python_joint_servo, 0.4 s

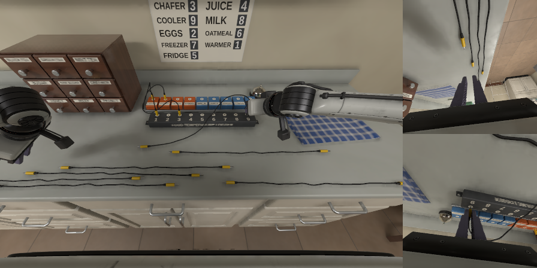R joints 93 51 -105 114 42 -59 76, 593 -198 68, 71 7 -70, -9 100 0, 8. L joints 117 74 -129 120 58 -107 -47, 368 534 85, -1 71 -71, -100 -1 0, 17. Torso joints 399. Base. Head 0 50. Camera 147 0 450, 64 0 -77, 0 -100 0
right.servo_j([1.627, 0.882, -1.836, 1.987, 0.733, -1.023, 1.321])
right.gripper.move(0.008)
left.servo_j([2.043, 1.294, -2.249, 2.087, 1.005, -1.870, -0.822])
left.gripper.move(0.017)
torso.move(0.399)
base.move(0.000, 0.000, 0.000)
head.move(-0.001, 0.873)

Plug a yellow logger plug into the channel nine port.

right.servo_j([1.608, 0.878, -1.839, 1.980, 0.713, -1.016, 1.330])
right.gripper.move(0.000)
left.servo_j([2.042, 1.292, -2.249, 2.085, 1.007, -1.869, -0.822])
